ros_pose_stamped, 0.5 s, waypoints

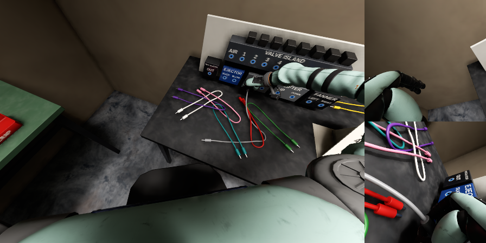R 523 -428 36, 25 -17 -95, 56 83 0, 0, tips 15 34 91, 16 42 92, 5 38 53. L 467 27 567, 0 0 -100, -100 0 0, 81, tips 13 10 103, 18 -89 104, 3 -90 105. Base. Head -8 56. Camera 110 -12 533, 47 -8 -88, -14 -99 1
right_pose: {position: {x: 0.5227, y: -0.4276, z: 0.0364}, orientation: {x: 0.292, y: 0.944, z: -0.046, w: 0.148}}
right_gripper: {position: 0.0000}
right_thumb: {thumb_x: 0.0148, thumb_y: 0.0341, thumb_z: 0.0911}
right_index: {index_x: 0.0161, index_y: 0.0418, index_z: 0.0917}
right_middle: {middle_x: 0.0055, middle_y: 0.0375, middle_z: 0.0530}
left_pose: {position: {x: 0.4670, y: 0.0268, z: 0.5674}, orientation: {x: -0.707, y: 0.707, z: 0.001, w: 0.000}}
left_gripper: {position: 0.0806}
left_thumb: {thumb_x: 0.0127, thumb_y: 0.0103, thumb_z: 0.1033}
left_index: {index_x: 0.0178, index_y: -0.0890, index_z: 0.1043}
left_middle: {middle_x: 0.0034, middle_y: -0.0895, middle_z: 0.1053}
base: {forward: 0.0000, left: 0.0000, turn_left: 0.000}
head: {pan: -0.140, tilt: 0.977}

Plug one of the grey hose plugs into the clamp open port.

right_pose: {position: {x: 0.5243, y: -0.4285, z: 0.0345}, orientation: {x: 0.298, y: 0.941, z: -0.050, w: 0.156}}
right_thumb: {thumb_x: 0.0158, thumb_y: 0.0412, thumb_z: 0.0870}
right_index: {index_x: 0.0180, index_y: 0.0356, index_z: 0.0877}
right_middle: {middle_x: 0.0055, middle_y: 0.0380, middle_z: 0.0542}
left_pose: {position: {x: 0.4668, y: 0.0269, z: 0.5674}, orientation: {x: -0.707, y: 0.707, z: 0.001, w: 0.000}}
